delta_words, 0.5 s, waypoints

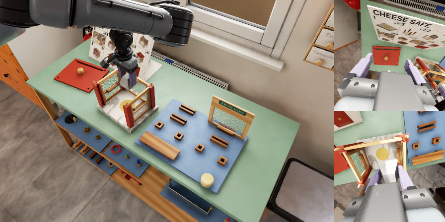R -168 739 758, 0 100 0, 78 0 -62, 49. L -393 639 1173, 0 100 0, 84 0 -55, 94. Base. Camera 978, 0 79 62, 100 0 0

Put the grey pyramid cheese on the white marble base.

R left 31 down 45 away 27 cw 1 close 3 L right 0 tipaway 0 B500500500
